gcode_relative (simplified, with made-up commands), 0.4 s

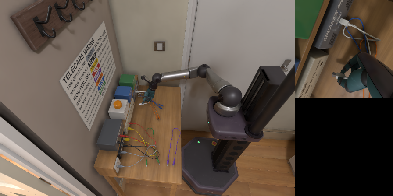R 609 -168 850, 38 77 -52, 15 -60 -78, 2, tips 16 35 124, 16 59 125, 6 45 64, -10 43 56, -22 42 51. Base. Camera 394 685 1845, 14 -67 -73, -99 -13 -6

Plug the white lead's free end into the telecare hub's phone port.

G91 G1 X16.9 Y0.5 Z-7.2 A18.3 B3.2 C-9.0 S0.0
M100 (thumb) -2.0 0.7 -0.1
